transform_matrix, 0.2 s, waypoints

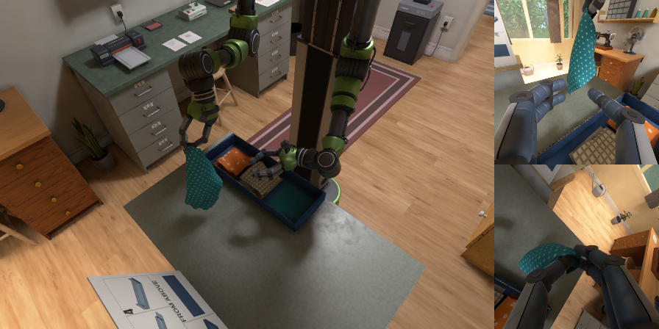R 596 49 309, 71 4 -71, 59 -58 56, 0, tips 0 -6 146, 12 5 147, -12 3 148. L 446 179 189, 82 -54 -18, -55 -83 -3, 32, tips 0 25 146, 12 -23 147, -12 -24 146. Base. Camera 848 657 950, -39 -51 -77, -74 67 -7
right matrix: 0.385 0.594 0.707 0.596 0.814 -0.579 0.043 0.049 0.435 0.559 -0.706 0.309; gripper: 0.000; thumb: 0.000 -0.006 0.146; index: 0.012 0.005 0.147; middle: -0.012 0.003 0.148
left matrix: 0.129 -0.553 0.823 0.446 -0.127 -0.832 -0.540 0.179 0.984 -0.035 -0.177 0.189; gripper: 0.032; thumb: 0.000 0.025 0.146; index: 0.012 -0.023 0.147; middle: -0.012 -0.024 0.146
base: 0.000 0.000 0.000

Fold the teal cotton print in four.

right matrix: 0.387 0.592 0.707 0.613 0.813 -0.581 0.041 0.034 0.435 0.559 -0.706 0.296; thumb: 0.000 0.005 0.141; index: 0.012 -0.004 0.144; middle: -0.012 -0.006 0.144
left matrix: 0.129 -0.553 0.823 0.446 -0.126 -0.832 -0.540 0.179 0.984 -0.035 -0.177 0.189; thumb: 0.000 0.026 0.146; index: 0.012 -0.024 0.147; middle: -0.012 -0.025 0.146
